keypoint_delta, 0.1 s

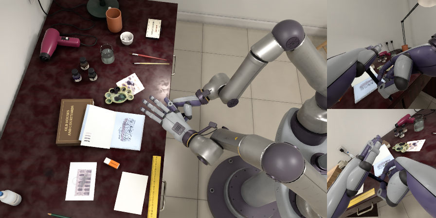R 101 1011 439, -34 45 -82, -84 24 48, 0, tips 16 41 114, 24 60 116, 6 32 79, -11 28 70. L 83 1000 477, -21 78 58, 79 49 -38, 33, tips 61 -114 82, 33 -158 105, 6 -170 111, -22 -161 106. Camera 1121, 6 89 45, 100 -7 0

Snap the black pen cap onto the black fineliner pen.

R498494499498499501498499501t503514487i499489493m500500501r500500501 L501501498504502500497498503t500500500i500500500r500500500
